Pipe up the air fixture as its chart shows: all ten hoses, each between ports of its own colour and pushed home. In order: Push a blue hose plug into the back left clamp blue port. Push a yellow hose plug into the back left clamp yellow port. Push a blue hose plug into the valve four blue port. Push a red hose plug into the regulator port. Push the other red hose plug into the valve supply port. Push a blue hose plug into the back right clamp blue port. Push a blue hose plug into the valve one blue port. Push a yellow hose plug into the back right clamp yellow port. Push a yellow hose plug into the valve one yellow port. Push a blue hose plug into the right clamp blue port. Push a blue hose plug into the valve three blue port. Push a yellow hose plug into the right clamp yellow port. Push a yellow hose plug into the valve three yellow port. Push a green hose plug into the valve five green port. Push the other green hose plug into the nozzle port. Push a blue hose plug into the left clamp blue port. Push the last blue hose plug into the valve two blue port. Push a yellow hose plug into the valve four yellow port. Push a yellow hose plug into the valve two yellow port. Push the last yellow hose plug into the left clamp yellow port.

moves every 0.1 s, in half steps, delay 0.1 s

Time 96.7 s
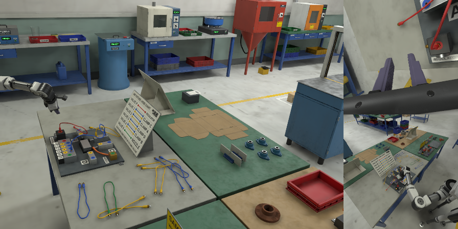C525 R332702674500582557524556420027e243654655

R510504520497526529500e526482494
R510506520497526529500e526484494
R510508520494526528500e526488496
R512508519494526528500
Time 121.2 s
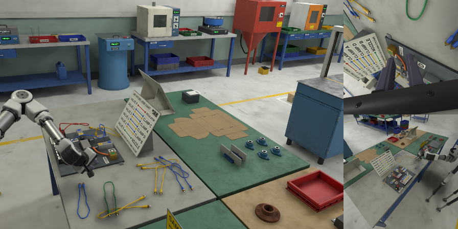C525 R416714550520568571437564456021e340637558

R478516490510510535500e540488488
R476514488508508536500
R474514485508508536495
R473518481506508536500
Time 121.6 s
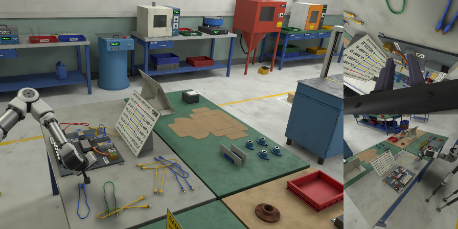C525 R411718548507566575418547466024e348635556

R473518481505508537500
R472518484505506537504
R471522482503506538500
R470528480501504539500
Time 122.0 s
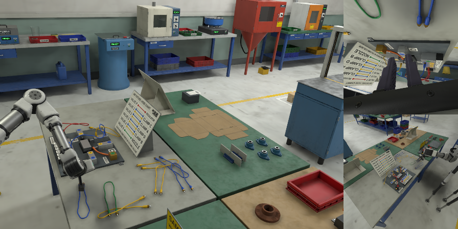C525 R406721545495564577408528471018e356636554

R467538479498504538500
R466550481497504536500e537532491
R472570496497502525503e531544496
R485584511499500513500e522554502
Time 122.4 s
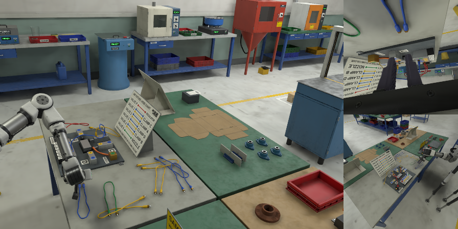C525 R400730541482562577403503474018e363643552

R491578519e509548505
R492558518498500501496e502534504
R496528510
hold
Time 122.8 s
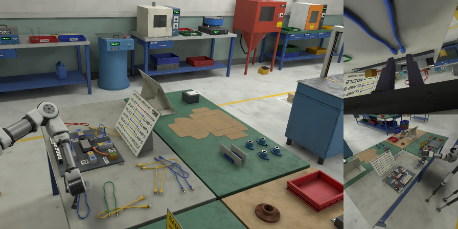C525 R398744544479562576403499474021e364650553

R500500500500500500506
hold
hold
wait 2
R494510511500498500495
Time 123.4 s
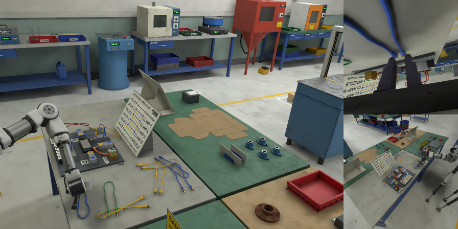C525 R397744544479562576403499474017e364650553

R490520522500494500500
R490526522
R494524511499498498519
R497514503
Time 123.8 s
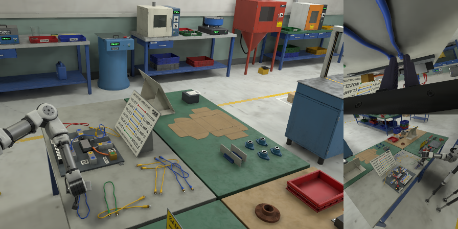C525 R396748548477562575404500471012e363653554

R498506501500500500500
hold
R500500500
hold
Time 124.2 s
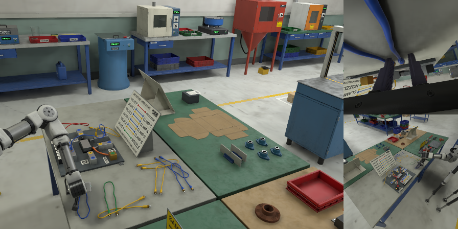C525 R396749548477562575404500471031e363653554

hold
hold
R499500509500500500491
R498498516500500500489
R496500521
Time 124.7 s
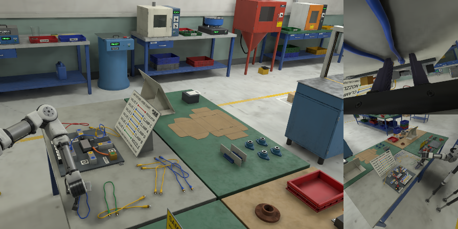C525 R395749549477562575404500471031e362653554

R494502522
R494504522
R496504517
R498502510
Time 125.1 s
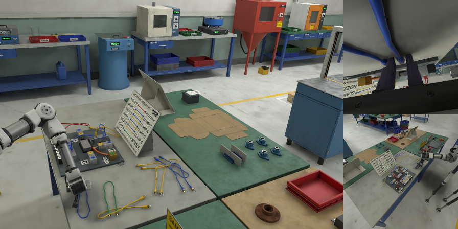C525 R394749553477562575404500471020e359652555

hold
hold
R499502503500498500481
hold
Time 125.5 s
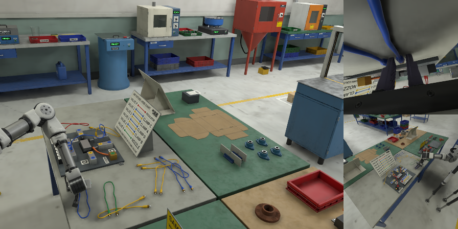C525 R394749554477562575404500471020e359651555

hold
hold
hold
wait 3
R506478498
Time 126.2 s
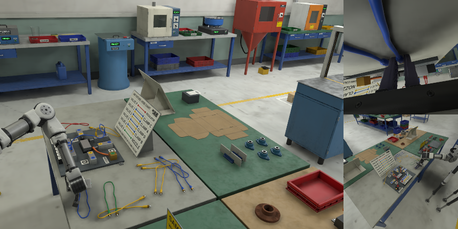C525 R394749554477562575404500471013e359652555

R509450496
R514416496e487436495
R514400498502502499500e484422492
R528392504504504494500e479418487
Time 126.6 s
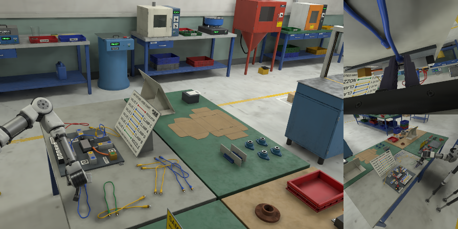C525 R396735553478562575404500471013e356641554

R539392510506508489500e477422486
R547394515509510481500e469432487
R555396518512514476500e456456499
R560404519509516470500e452476505
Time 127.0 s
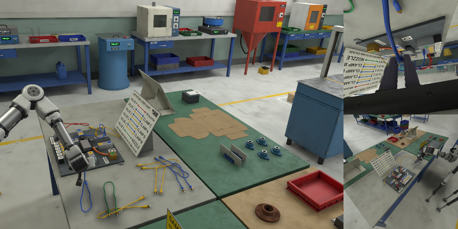C525 R405713556490559580403513478013e350627552

R564410519510516466500e447494513
R565414521507516465500e452500514
R563420521504514464500e451520518
R562420520501510461500e459516515
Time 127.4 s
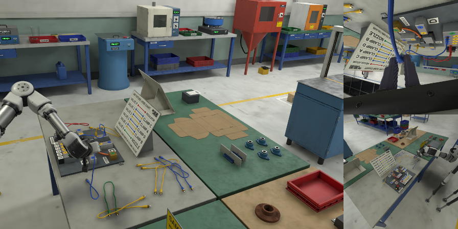C525 R420693561515555582409540490013e340627555

R559426517498506460500
R557424517497502460500
R551426518495496461500e487484495
R542424517494490464500e492480492
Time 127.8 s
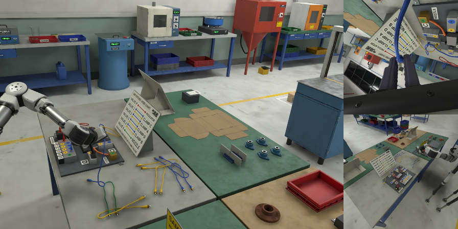C525 R431678564529551581423563488013e335627556

R536424513494486464500e498486494
R535426511492486464500e504496498
R536428509489486463500e508500499
R536430509490486465500e513502499
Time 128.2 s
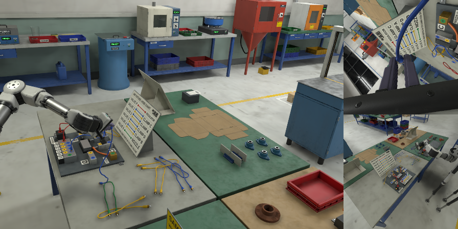C525 R437665566533548581440577478013e335626555

R532434509490484465500e514504498
R528436510490484465500e514502498
R526438511488486466500e513504499
R526442511488486466500e515504500
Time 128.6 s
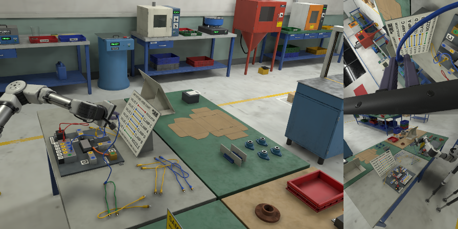C525 R444650569536546581466587465013e338626555

R526448511488484466500e519506499
R525454509488484466500e521508498
R525462509486484467500e522510500
R523470508486484467500e522512500
